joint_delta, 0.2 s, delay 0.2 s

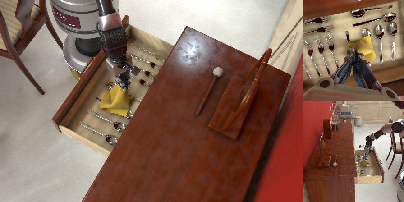R joints -50 36 93 5 39 -19, 388 442 100, 9 19 -98, 90 -43 0, 3. Torso joints 28. Camera 906 733 1274, -39 -12 -91, -46 88 8

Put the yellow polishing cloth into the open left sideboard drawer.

R459507590498401537502
